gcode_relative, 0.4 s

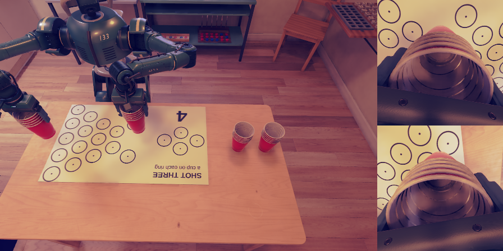R 503 -169 288, -1 0 -100, 1 -100 0, 94. L 473 230 297, 0 0 -100, 1 -100 0, 91. Base. Camera 1020 452 975, -58 0 -81, -1 100 1

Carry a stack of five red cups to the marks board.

T1 G91 G1 X62.2 Y-20.4 Z-20.3 A0.1 B-0.2 C-0.5 S91.0
T2 G91 G1 X0.0 Y0.0 Z0.0 A0.0 B0.0 C0.0 S88.3
